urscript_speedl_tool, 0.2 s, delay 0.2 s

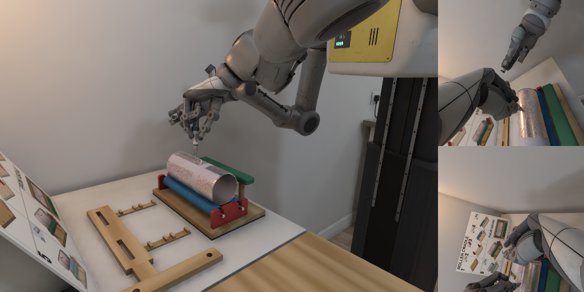R -114 141 776, -23 5 -97, -82 53 22, 4, tips 17 40 134, 26 60 135, 7 59 135, -11 46 60. L -53 170 685, -20 97 -16, 84 9 -53, 2, tips 17 -41 133, 26 -58 135, 6 -59 136, -11 -47 60. Base. Camera 351, 0 28 96, 100 -1 0

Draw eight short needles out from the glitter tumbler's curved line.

speedl(in_tool([0.000, 0.000, 0.000, 0.00, 0.00, 0.00]), a=5) # right
rq_move(255) # right
set_thumb([0.000, 0.000, 0.000]) # right
set_index([0.000, 0.000, 0.000]) # right
set_middle([0.000, 0.000, 0.000]) # right
set_ring([0.000, 0.000, 0.000]) # right
speedl(in_tool([-0.011, -0.011, 0.002, -0.06, 0.16, 0.00]), a=5) # left
rq_move(255) # left
set_thumb([0.000, 0.000, 0.000]) # left
set_index([0.000, 0.000, 0.000]) # left
set_middle([0.000, 0.000, 0.000]) # left
set_ring([0.000, 0.000, 0.000]) # left
set_base([0.000, 0.000, 0.00])
